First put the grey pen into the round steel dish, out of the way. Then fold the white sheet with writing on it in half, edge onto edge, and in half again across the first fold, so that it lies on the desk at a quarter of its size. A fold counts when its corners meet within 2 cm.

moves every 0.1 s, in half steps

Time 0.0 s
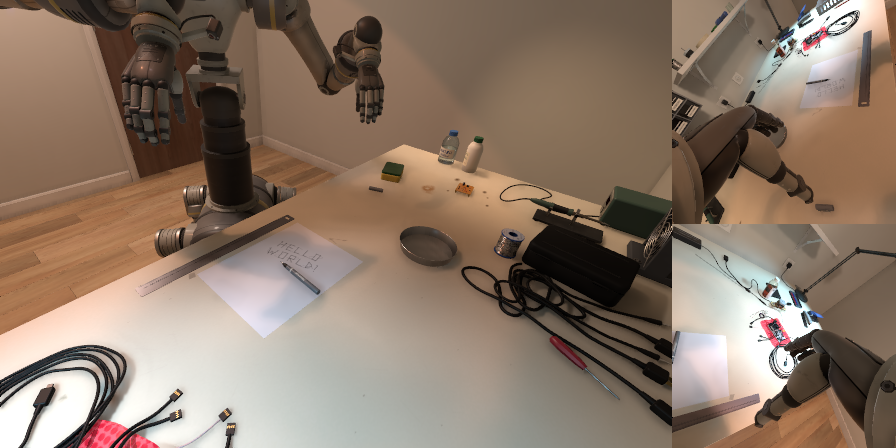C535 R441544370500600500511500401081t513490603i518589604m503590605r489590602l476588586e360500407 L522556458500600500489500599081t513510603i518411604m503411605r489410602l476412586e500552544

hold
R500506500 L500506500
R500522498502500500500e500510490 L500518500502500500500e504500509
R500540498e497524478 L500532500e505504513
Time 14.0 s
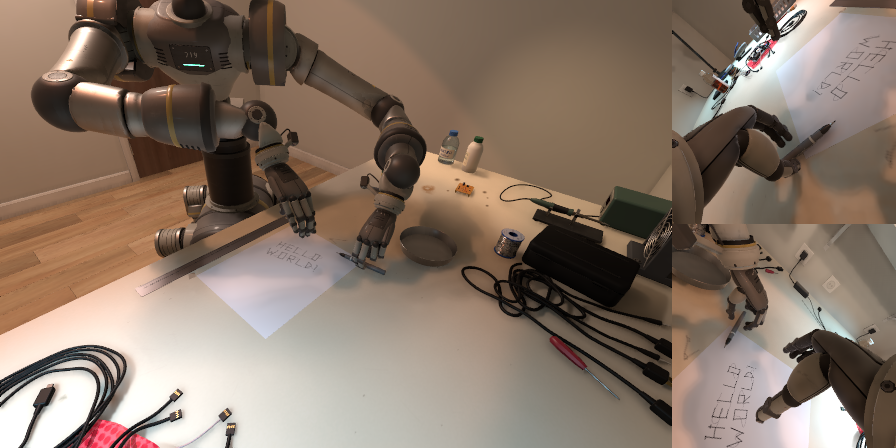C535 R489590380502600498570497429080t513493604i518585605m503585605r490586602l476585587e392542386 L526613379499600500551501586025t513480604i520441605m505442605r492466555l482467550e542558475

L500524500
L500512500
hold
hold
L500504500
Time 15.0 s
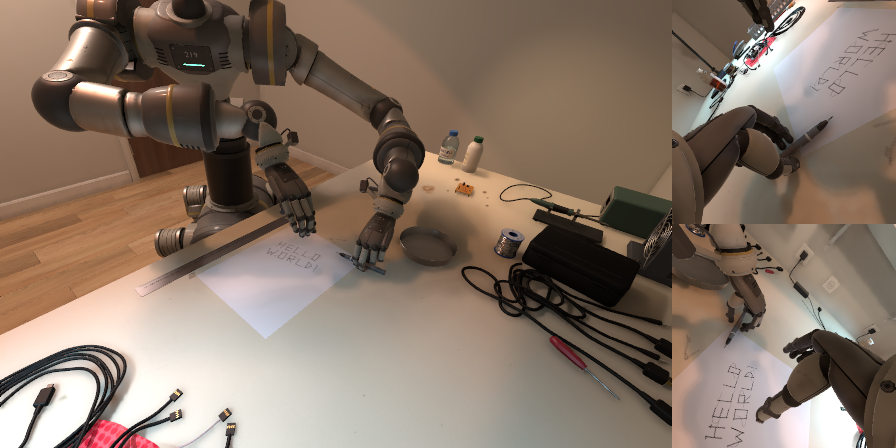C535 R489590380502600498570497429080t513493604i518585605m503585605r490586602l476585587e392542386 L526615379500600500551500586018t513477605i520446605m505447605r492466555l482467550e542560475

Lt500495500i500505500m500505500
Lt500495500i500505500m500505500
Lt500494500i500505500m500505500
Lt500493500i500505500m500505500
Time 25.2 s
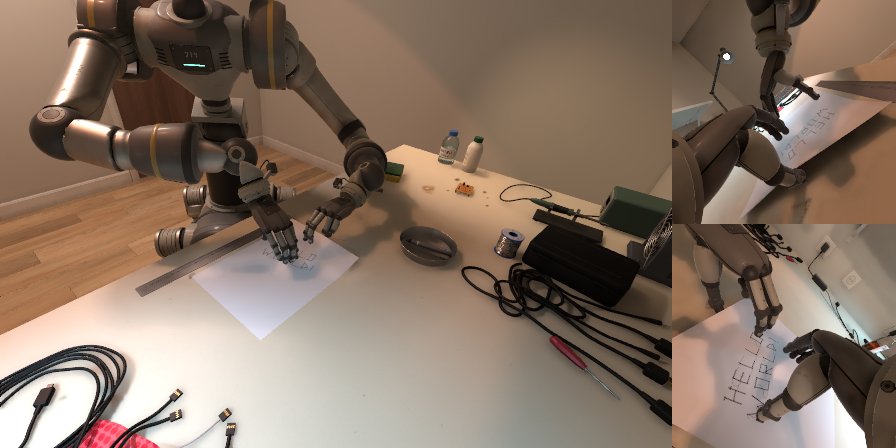C535 R477608382499600500577501437081t513492604i518587605m503587606r490587603l477585588e380557388 L499611393468587462556550567050t513492605i520428606m505429605r492466555l482467550e520582501

R402490513505500505500 L503504505t500497500i500503500m500504500r500500501
R403496514505500505500 L505504505t500496500i500505500m500505500r500500501
R403500514505500505500i500501500e411498505 L503504505m500505500
R402502513503500505500 L503504505t500496500i500505500m500505500
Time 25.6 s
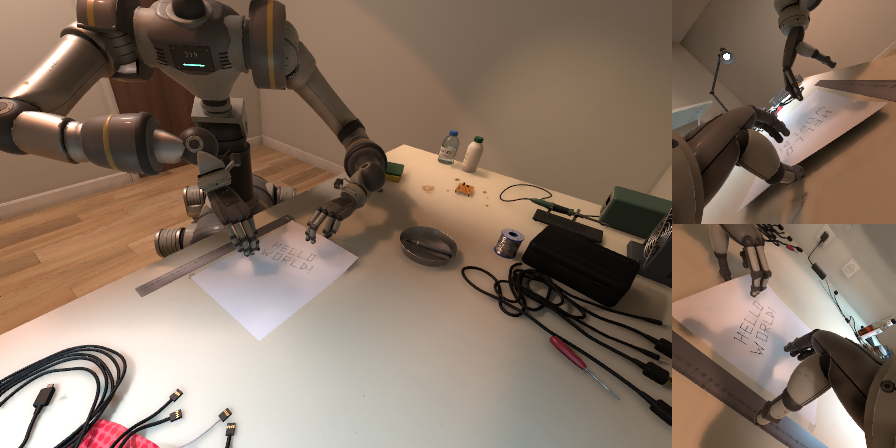C535 R455606384496600504577506437081t513490603i518588605m503590606r490590602l477587586e360555388 L500611394468587462555550567041t513487605i520433606m505434605r492466556l483467550e520582501

R407506514503500505500 L503504503t500496500i500505500m500505500
R422512510505500505500 L505504503t500496500i500505500m500505500
R442516508505500505500 L505504503t500496500i500505500m500505500
R468512505 L503504503t500496500i500505500
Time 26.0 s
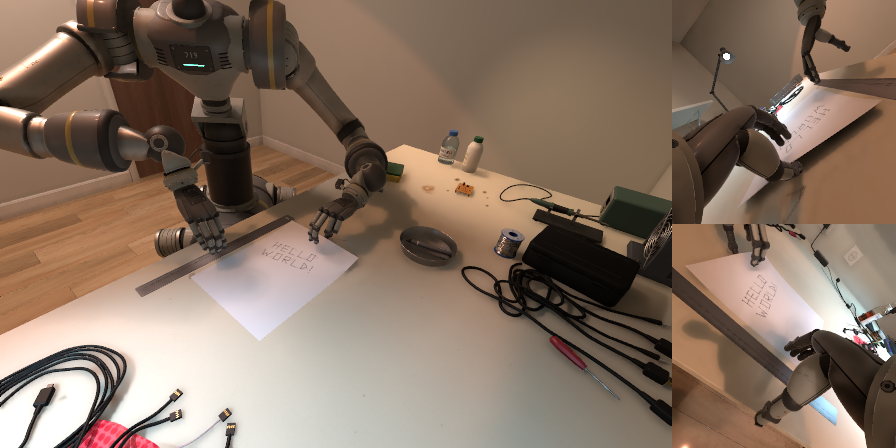C535 R438608387492600506577510437081t513490603i518589604m503590606r490590602l477587586e345554391 L501612395469587462556549567030t513482605i520439605m505440605r492466556l483467550e519582502

Lt500496499i500503499r500500499
Lt500492498i500504499m500504499r500500497l500500498
Li500504499m500504499
Ll500500498
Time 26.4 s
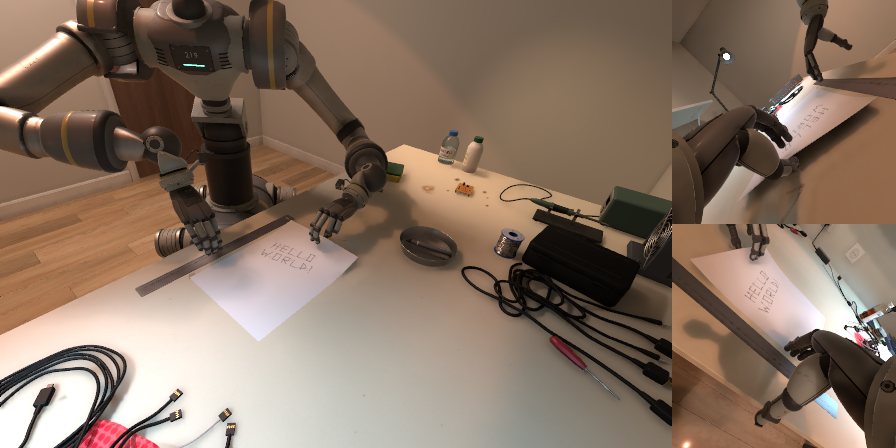C535 R437609387492599507577510437081t513490603i518589604m503590606r490590602l477587586e343554391 L501612395468587462556549567019t513475603i520444605m505444605r492466554l482467549e519582502

Lt500503501i500498501m500499501r500500502l500500501
Rt504502501i500502499 Lt500505502i500497501m500497501r500500502
Rt526518502i501507497m500507499r500502500
Rt547544492i503519489m500516496r499511496l498503498 Ll500500501
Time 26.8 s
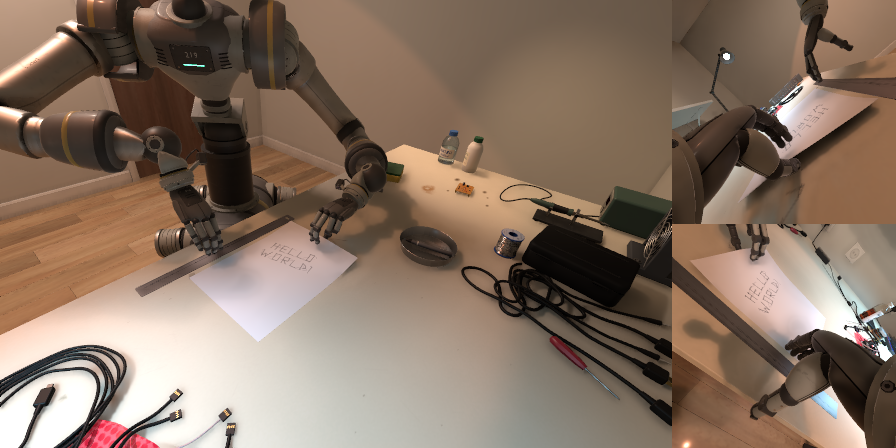C535 R437609387492599507577510437081t527497605i518593602m503593605r490592602l477587586e344554391 L501612395468587462556549567024t513479605i520442605m505443605r492466555l482467549e519582502

Rt546567475i504525483m501527489r497519490l494510493 Lt500501500
Rt518576461i504522482m501531483r496523486l491514488
R500500500t490560465i502513488m501520487l491515485
Rt481535479i501506493m500509492r498513489l495508491
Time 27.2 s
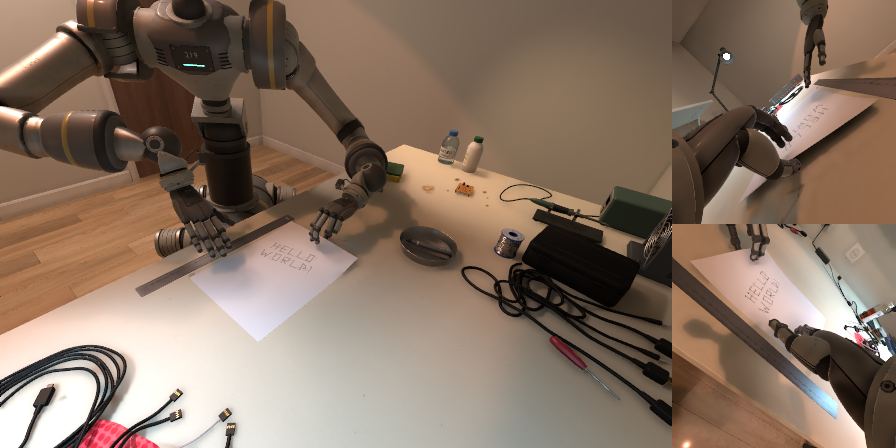C535 R437609387492599507577511437031t557578567i522618584m504625590r486616588l468600576e344554391 L501612395468587462556549567025t513479605i520442605m505442605r492466555l482467550e519582502

Rt488514491i500503496m500504495r499507493
Rt494505497i500502498l499502497
R495506497t496502500r500502498
R488518492
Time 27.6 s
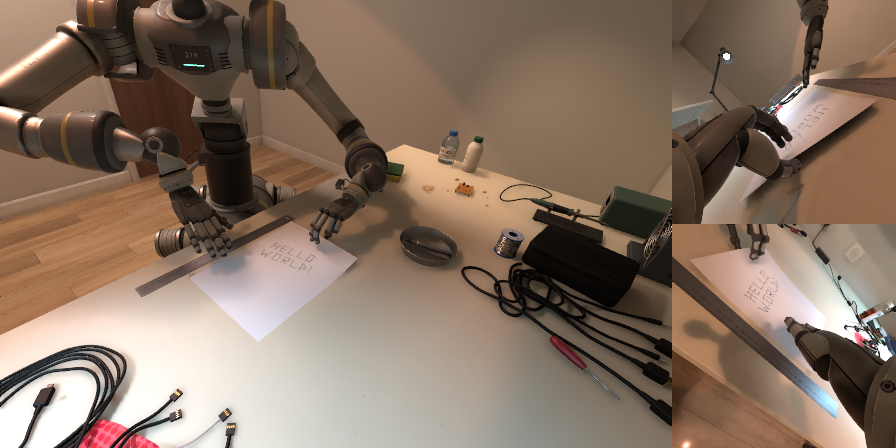C535 R437610387492599507577510437025t548587563i522621581m504628586r485622582l467601575e343554391 L501612395468587462556549567025t513479605i520442605m505442605r492466555l482467550e519582502

R486528491t498501500 L500498498t500499500i500501500m500501500
R489534494 L498494498t500496499i500502499m500502499r500500499l500500499
R493536497 L497492497t500498500i500502500m500502500r500500501l501500500
R498538498 L498492498t500496500i500504500m500504500l501500500
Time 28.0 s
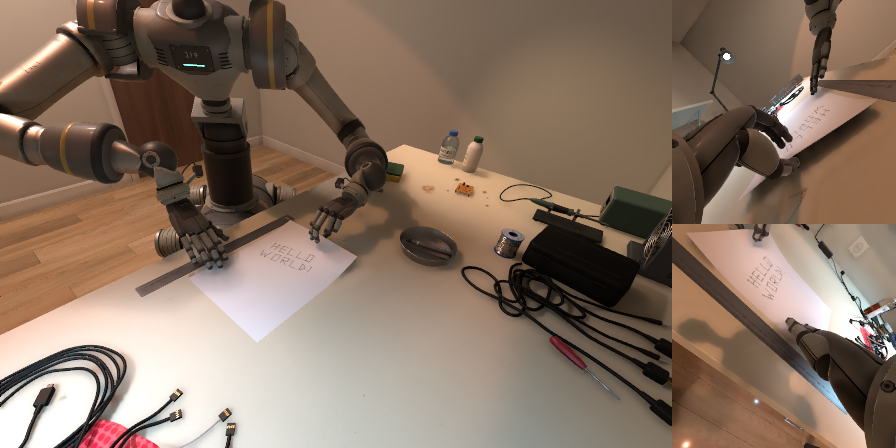C535 R434617385492599507577510437024t546587562i522621581m504628586r485622582l467601575e341557393 L501611395468587462556549567021t513477604i520444605m505444605r492466555l482467550e520582502

R500530500 L497490497t500498500i500501500m500501500r500499500
R500516502t501500500 L500490498t499500500r500499500
Rm500499502 L499492496t500498500i500503500m500503500
Rm501498503 L499492496t500496500m500504500
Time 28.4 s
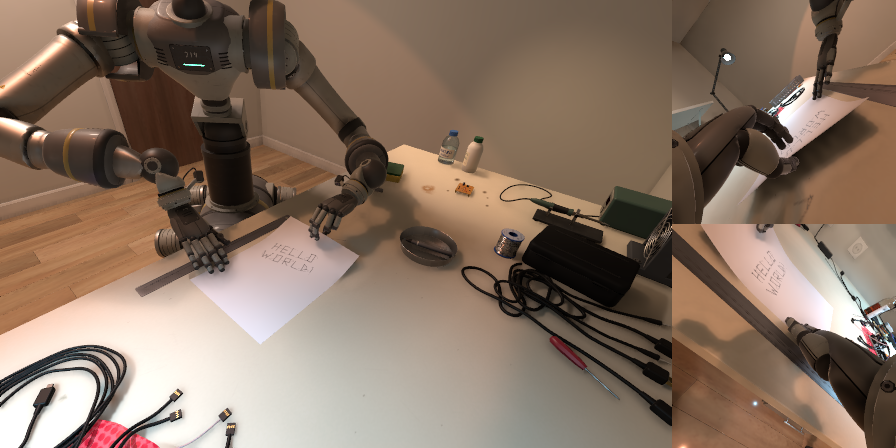C535 R435619385493600505577509437027t547587562i522621581m503633580r485622581l467601574e341559394 L500609394468587462556549567016t513475604i520446605m505447605r492466555l483467550e520581502

R498506500t499500500m501497504 L497492497i500504500m500504500
Rm501495507r500499501 L497492497t500496500i500505500m500505500r500501500
Rm501493509 L497492497t500496500i500505500m500504500
Rm501494507r500498501 L500496498t500496500i500505500m500505500
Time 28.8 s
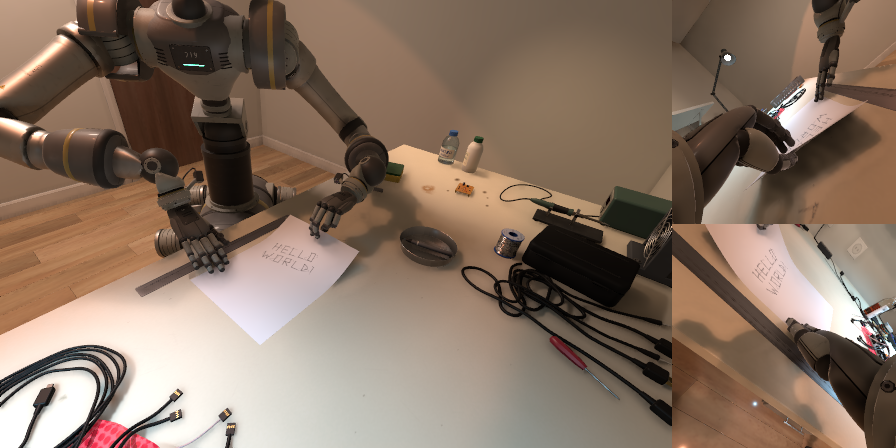C535 R435619385493600505577508437027t546587562i522621581m504633581r485622581l467601574e341559394 L500607394468587462556549567006t513470604i520452605m505452605r492466556l483467550e521581501

Rm501494508 Lt500496500i500505500m500505500
Rm500493508r500499501 Lt500496500i500505500m500505500
Rm500492509 Lt500496500i500505500m500505500
Rm500492509l499502498 Lt500496500i500505499m500505500
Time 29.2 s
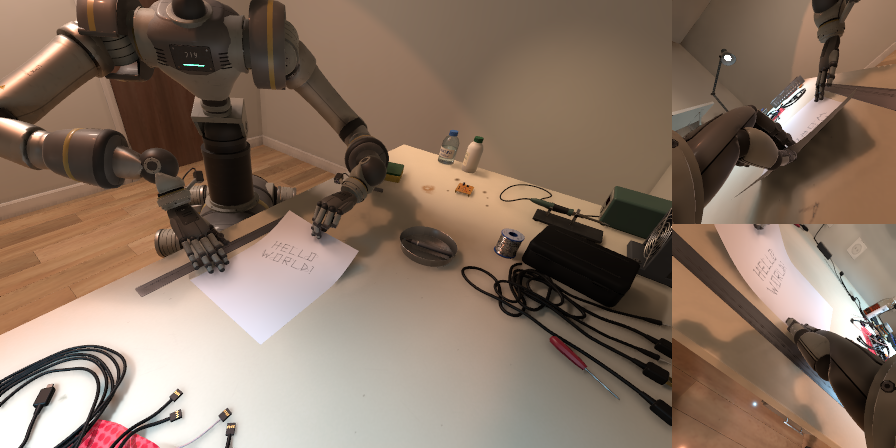C535 R435619385493600505577508437027t546587562i522621581m504632581r485621582l467602574e341559394 L500607394468587462556549567000t513467605i520457606m505457606r492467556l483467550e521581501

Rm500491510 Lt500495500i500506499m500506500
Rm500490511r500501500 Lt500494499
Rl500502498 Lt500492499
Rm500489512l500502498 Lt500491498i498503499m499505497r500500499
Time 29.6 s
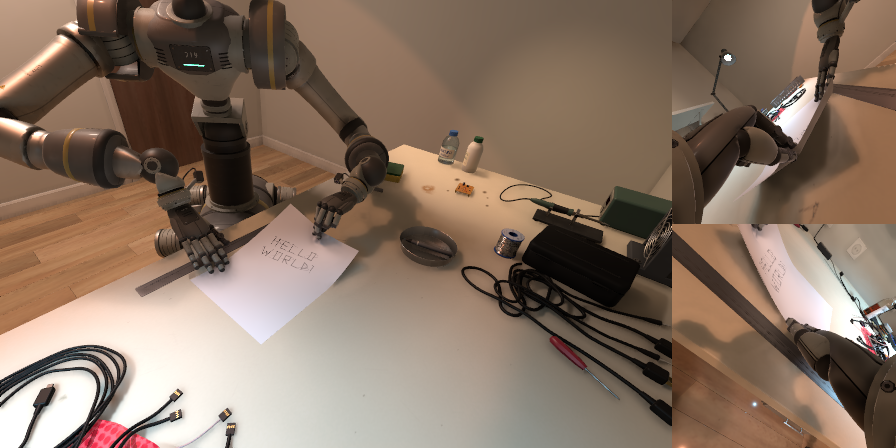C535 R435619385494600505577508437026t546587562i522621581m504632582r485622582l466604571e341559394 L500607394468587462556549567000t513467606i521460605m506459607r492467556l483467550e521581501

Lr500499498l500500499
Rm501488513 Lt500490497i498504498r500500498l500500498
Rm501487513 Lr500500498
Rm501487513l500499500 Li499504498r500500498
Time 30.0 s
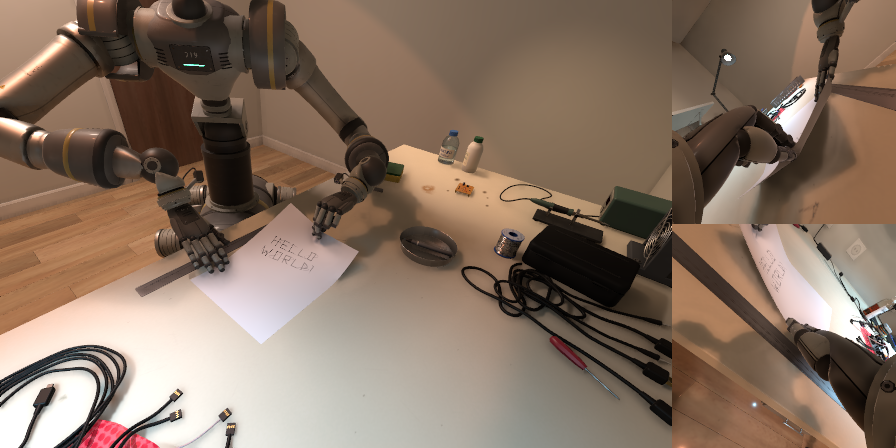C535 R435619385494600505577508437026t546587562i522621581m504631583r485622582l466605570e341559394 L500607394468587462556549567000t512466606i521459605m505459607r492466553l483467548e521581501

Rm500486514l500499501 Ll500499499
Rm500486513l500499501
Rm500486514
L497486495507500494500
Rm500486514 L492470490519500486500
